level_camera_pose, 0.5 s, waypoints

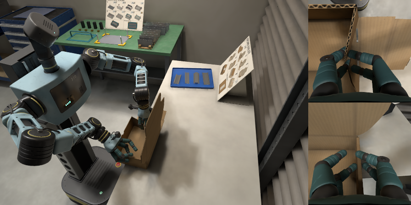R -159 808 524, 73 60 -33, -34 -10 -93, 19, tips 18 -36 131, 19 -1 124, -19 14 131, -19 -13 128. L -89 851 763, 3 100 -1, 31 0 95, 0, tips 18 -17 115, 19 -31 134, -19 -26 134, -19 -12 112. Base. Camera 1687, -4 67 74, 100 6 0
R460702381573560467466490407019t500500500i500500500m500500500r500500500 L478713441503600499531500595000t500500500i500500500m500500500r500500500 B500500500

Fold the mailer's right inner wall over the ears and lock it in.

R460702381573560467466490407041t500508501i500530507m500514500r500479503 L478714441504600501531498595000t501491491i500524495m500520495r500492492
